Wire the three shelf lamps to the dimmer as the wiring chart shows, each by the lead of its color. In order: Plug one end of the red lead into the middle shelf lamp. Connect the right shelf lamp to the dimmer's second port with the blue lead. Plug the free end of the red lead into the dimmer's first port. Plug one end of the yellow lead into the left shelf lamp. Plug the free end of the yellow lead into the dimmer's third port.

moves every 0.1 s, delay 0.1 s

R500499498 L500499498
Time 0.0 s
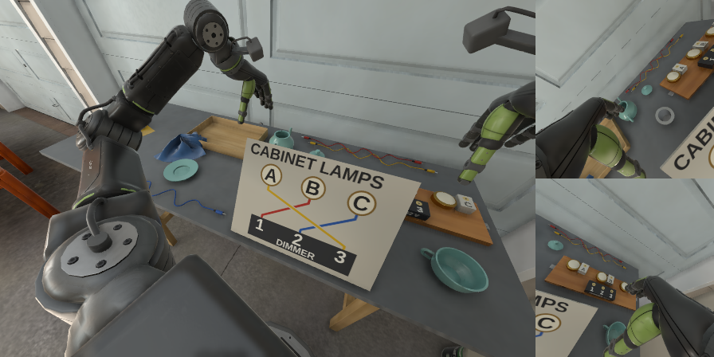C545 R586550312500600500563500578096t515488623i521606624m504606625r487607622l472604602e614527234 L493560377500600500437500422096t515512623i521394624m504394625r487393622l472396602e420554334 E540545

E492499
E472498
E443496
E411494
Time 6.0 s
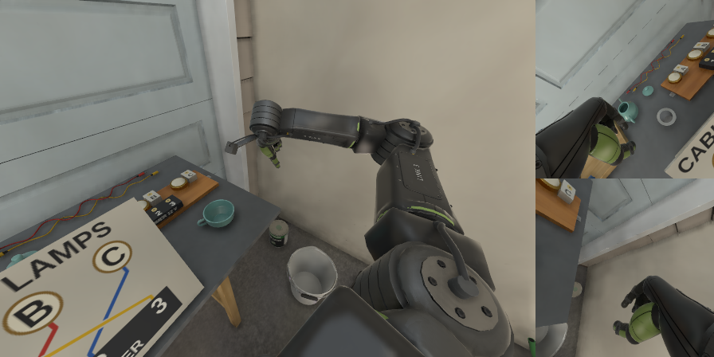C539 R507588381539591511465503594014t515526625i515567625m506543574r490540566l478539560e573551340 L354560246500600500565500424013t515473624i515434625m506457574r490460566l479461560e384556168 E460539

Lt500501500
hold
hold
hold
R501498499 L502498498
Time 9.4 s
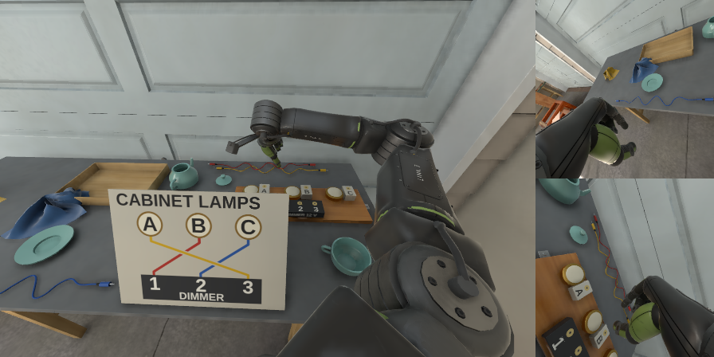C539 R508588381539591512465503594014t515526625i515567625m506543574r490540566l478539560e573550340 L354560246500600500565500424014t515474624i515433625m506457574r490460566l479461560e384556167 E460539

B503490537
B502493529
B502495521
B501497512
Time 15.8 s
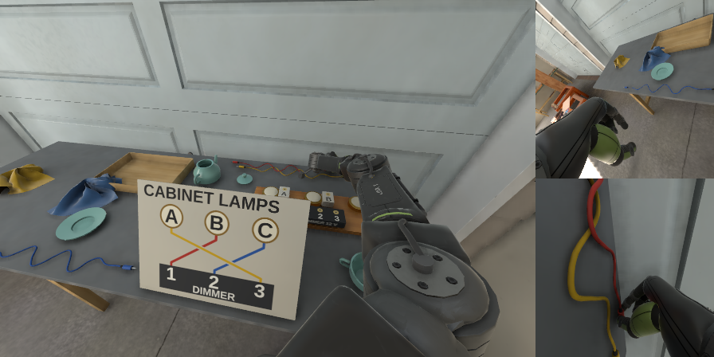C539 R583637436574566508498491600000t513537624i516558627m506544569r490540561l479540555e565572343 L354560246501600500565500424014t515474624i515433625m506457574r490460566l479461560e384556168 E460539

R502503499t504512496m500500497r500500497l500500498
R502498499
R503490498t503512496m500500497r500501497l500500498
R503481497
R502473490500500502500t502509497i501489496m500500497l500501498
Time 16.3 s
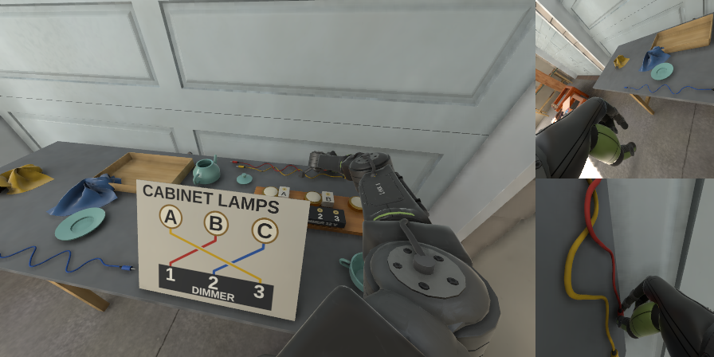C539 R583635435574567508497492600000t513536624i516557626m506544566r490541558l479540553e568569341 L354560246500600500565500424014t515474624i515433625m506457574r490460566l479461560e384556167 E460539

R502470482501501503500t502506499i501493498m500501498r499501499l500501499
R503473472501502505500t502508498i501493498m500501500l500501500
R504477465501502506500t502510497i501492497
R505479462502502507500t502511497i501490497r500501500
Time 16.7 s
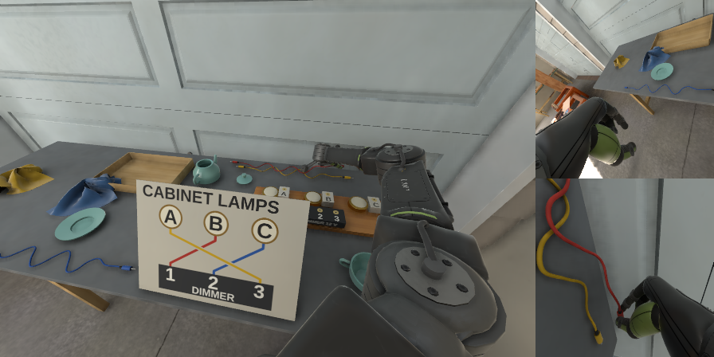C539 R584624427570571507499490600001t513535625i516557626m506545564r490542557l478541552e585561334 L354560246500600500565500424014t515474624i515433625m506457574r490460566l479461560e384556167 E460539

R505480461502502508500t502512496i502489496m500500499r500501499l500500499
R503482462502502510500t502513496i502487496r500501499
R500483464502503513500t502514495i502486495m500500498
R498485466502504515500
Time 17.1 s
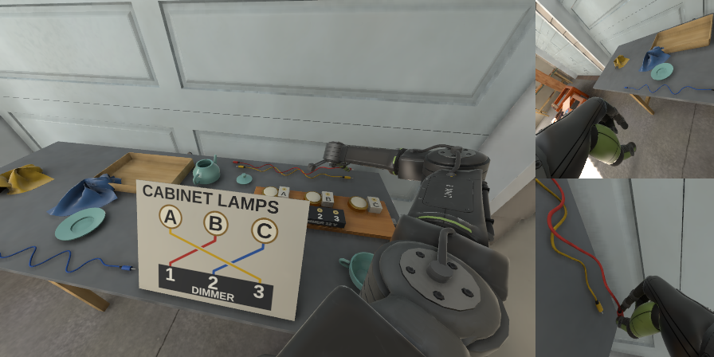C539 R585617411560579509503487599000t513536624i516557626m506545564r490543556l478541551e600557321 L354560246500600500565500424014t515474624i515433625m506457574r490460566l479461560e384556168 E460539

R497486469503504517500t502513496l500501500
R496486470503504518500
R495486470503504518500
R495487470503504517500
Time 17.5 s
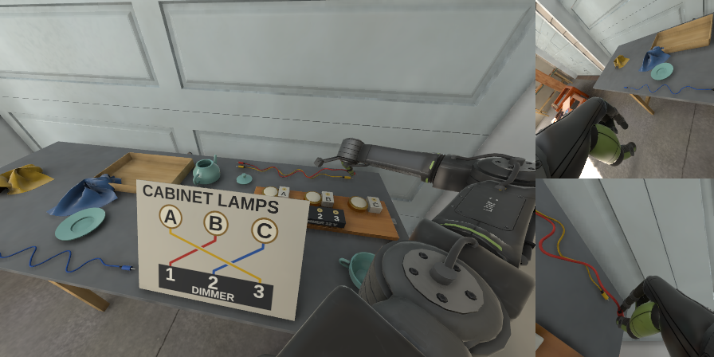C539 R583611398539591510512484598000t513535624i516556626m506545563r490543556l478542551e609556308 L354560246500600500565500424014t515474624i515433625m506457574r490460566l479461560e384556168 E460539

R496488473503504515500
R497491480502503512500
R497494487501502508500
R498497494501501504500t502512496i502489496
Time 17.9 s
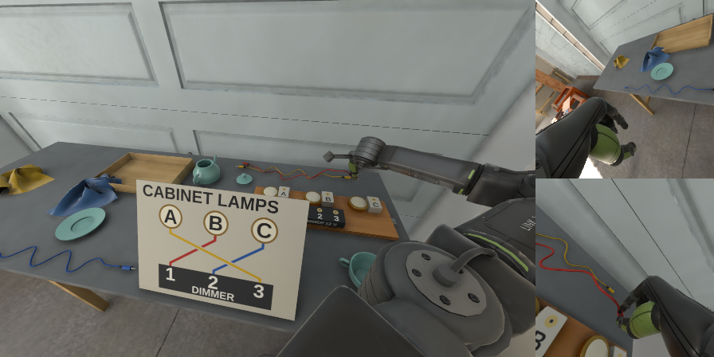C539 R581607388521597512520484597000t513535624i516556626m506545563r490543556l478542551e614555298 L354560246500600500565500424014t515474624i515433625m506457574r490460566l479461560e383556168 E460539

Rt501508498i501493498
R500499500t501507498i501494498m500500501r500500501l501499501
Rt502508498m500500502
Rm500499503r500499502l501499502
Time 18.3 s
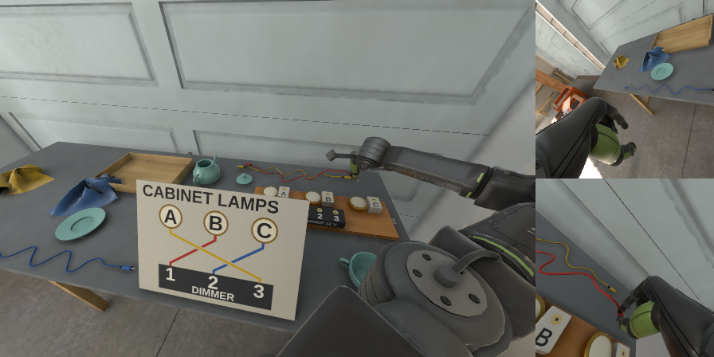C539 R580607387519597513521483596001t513535625i516557626m506545563r490543557l478542552e615555298 L354560246500600500565500424014t515474624i515433625m506457574r490460566l479461560e384556168 E460539

hold
hold
R501500500
hold
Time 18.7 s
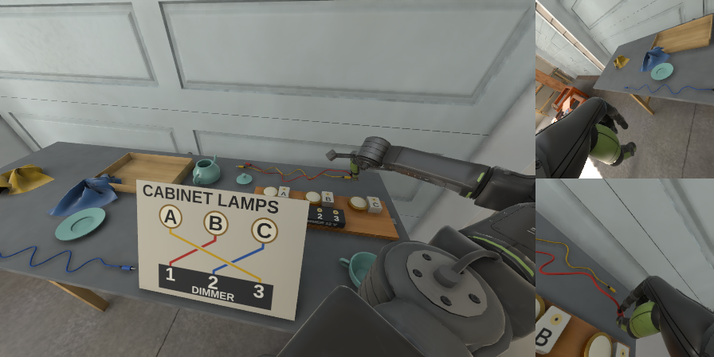C539 R580607387519597513521483596000t513535625i516557626m506544566r490542559l478541553e615555298 L354560246500600500565500424014t515474624i515433625m506457574r490460566l479461560e384556168 E460539

hold
hold
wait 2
R498499499500500503500e501505498 Le499500500
R496499498501501506500
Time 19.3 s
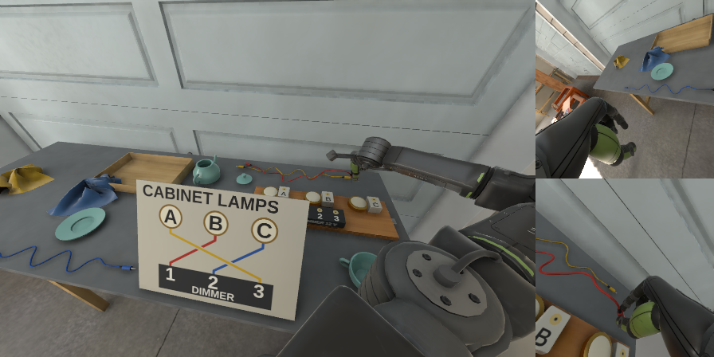C539 R580607387517598512521484596000t513535625i516557626m506544566r490542559l478541553e615556297 L354559246500600500565500424014t515474624i515433625m506457574r490460566l479461560e384556168 E460539

R494498497502502510500
R491498497503503513500
R490499497504504516500
R490499496504504517500
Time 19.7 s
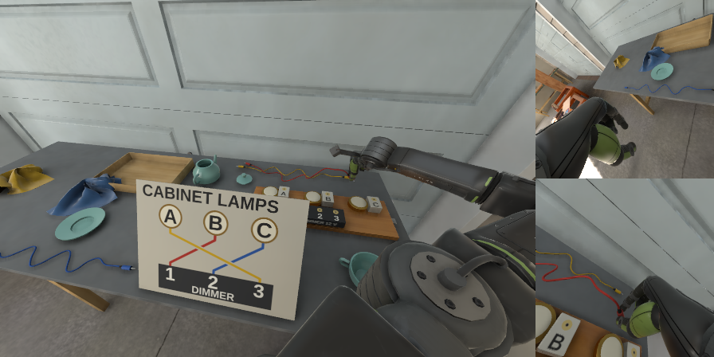C539 R576607386500599516529485595000t513535625i516557626m506544566r490542559l478541553e616558293 L354559246500600500565500424014t515474624i515433625m506457574r490460566l479461560e384556168 E460539

R489499495504503517500t500508498
R489499495504503517500e503511486
R489499495504503517500
R488499495504503517500
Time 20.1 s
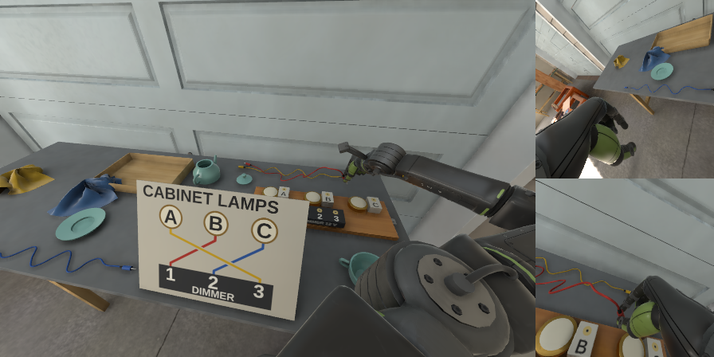C539 R571608384476594523537487592000t512536625i516557626m506544566r490542559l478541553e618562288 L354560246500600500565500424014t515474624i515433625m506457574r490460566l479461560e384556167 E460539

R489501495504504517500
R489500495504504517500
R490499495504503517500
R490500496504503516500
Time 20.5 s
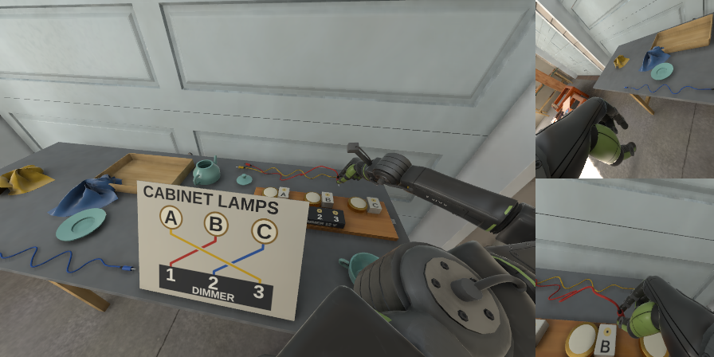C539 R565607382454584530544493589000t512536625i516557626m506544566r490542559l478541553e618567282 L354560246500600500565500424014t515474624i515433625m506457574r490460566l479461560e384556167 E460539

R490503497503503515500
R491507498503503513500
R494513500502502509500
R497518503501501505500t503507498e497516499
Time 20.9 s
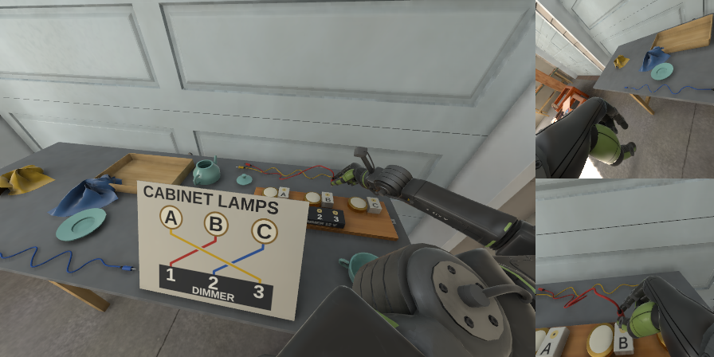C539 R561610382441572535549498587000t512536625i516557626m506544566r490542559l478541553e618572279 L354560246500600500565500424014t515474624i515433625m506457574r490460566l479461560e384556168 E460539

R499519504e497514501
R500518503e498509502
R500513501500500500500
R500507500
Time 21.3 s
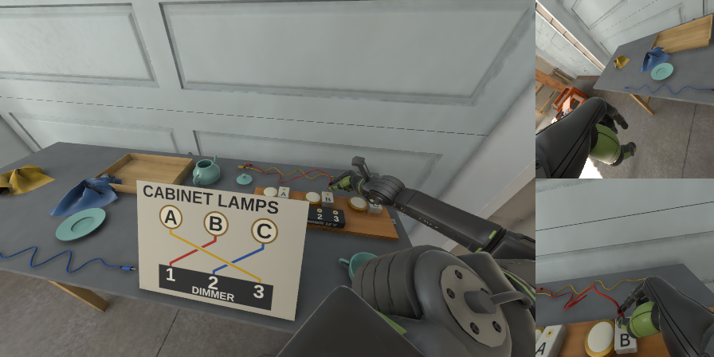C539 R561617383439571535549499587000t513535625i516557626m506544566r490542559l478541553e617576279 L354560246500600500565500424014t515474624i515433625m506457574r490460566l479461560e384556168 E460539

R500502500
hold
hold
hold
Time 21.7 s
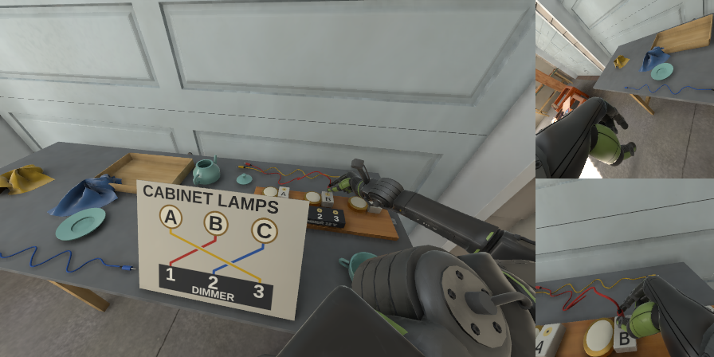C539 R561618383439571535549498587000t513535625i516557626m506544566r490542559l478541553e617577279 L354560246500600500565500424014t515474624i515433625m506457574r490460566l479461560e384556168 E460539

R500501500
R500502500
R500503500
R500502500
R500501500
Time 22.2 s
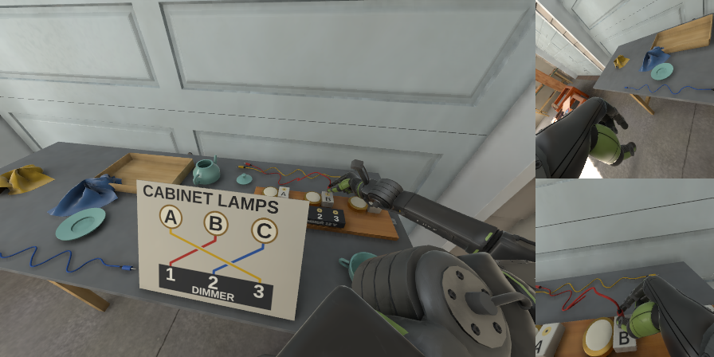C539 R561619383439571535549498587000t513535625i516557626m506544566r490542559l478541553e617577279 L354560246500600500565500424014t515474624i515433625m506457574r490460566l479461560e384556168 E460539

hold
hold
hold
R499501501t501509497i501492498
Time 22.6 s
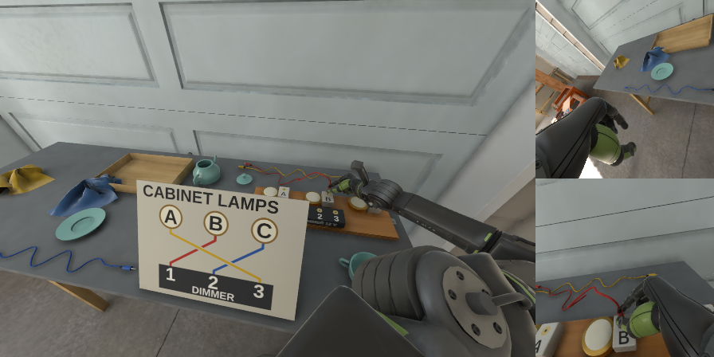C539 R561620383439571535549498587000t513535625i516557626m506544566r490542559l478541553e617577279 L354560246500600500565500424014t515474624i515433625m506457574r490460566l479461560e384556168 E460539

R499503501t501510497
R499505500t501509497i501491497m500501499r500501499l500500499
R499506500
R500505500t501510497i502489497
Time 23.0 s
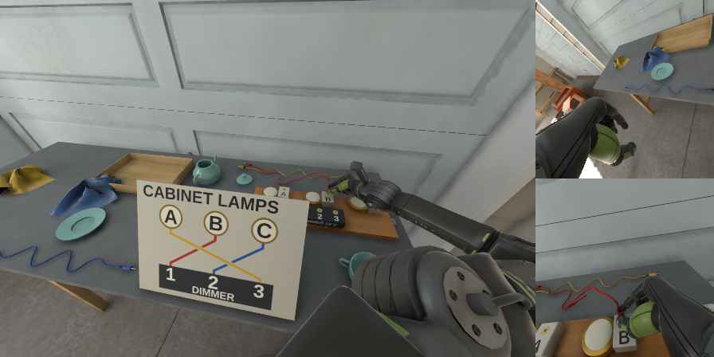C539 R561621383439571536549498587000t514536624i516557626m506544565r490542558l478541553e616578280 L354560246500600500565500424014t515474624i515433625m506457574r490460566l479461560e384556168 E460539

Rt500508498i502492498m500500499r500500499
Rt500503499i501497499m500499500r500499500
R500503501t499499500i499501500r500500501
Rt500497500i499503500m500500501
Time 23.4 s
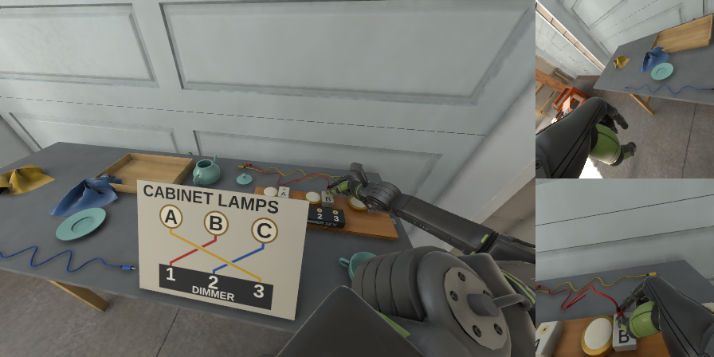C539 R561621383439571536549498587001t514535624i517558627m507544565r490542558l478541552e616578280 L354560246500600500565500424014t515474624i515433625m506457574r490460566l479461560e384556168 E460539

Rt500496500i499504500
hold
hold
Rt500501500i499502499m500500502r500500502l500500502
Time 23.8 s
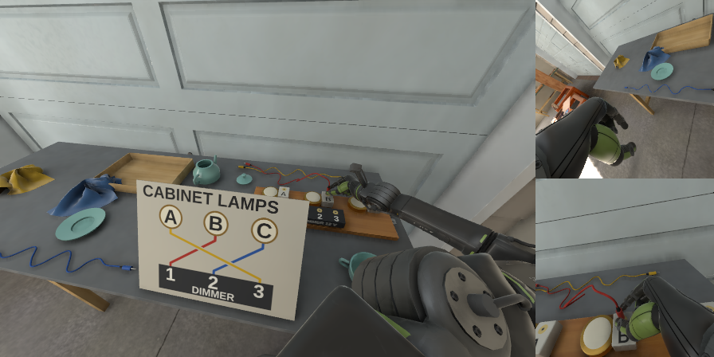C539 R561622383439571535549498587007t514531624i515562626m507545566r490542558l478541552e616578280 L354560246500600500565500424014t515474624i515433625m506457574r490460566l479461560e384556168 E460539

Rt501501500i500501499m500499505r500498503l500500503
Ri500500499r500499503l500499503
Rt501497500i500502500m500499505
Rr500500502l500500502
